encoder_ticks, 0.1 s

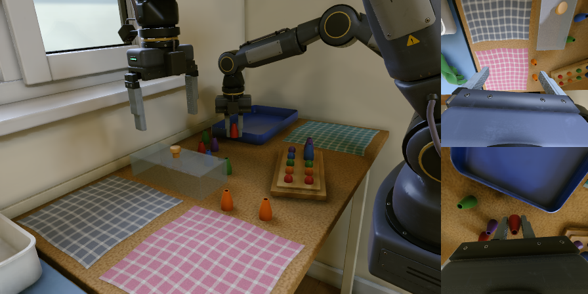R joints -16 76 -12 36 -9 73 68, 666 -67 51, 0 0 -100, -79 -61 0, 27. L joints 5 22 -1 83 -20 74 -1, 486 323 235, 0 0 -100, 0 -100 0, 110. Torso joints 505. Base. Camera 24 669 397, 64 -67 -37, -73 -68 -4
1868,2907,1916,2460,1946,2878,2819,27,2103,2293,2032,2998,1818,2886,2040,110,505,0,0,2048

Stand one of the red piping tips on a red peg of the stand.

1846,2858,1916,2482,1945,2910,2814,24,2103,2293,2032,2998,1818,2886,2040,110,505,0,0,2048
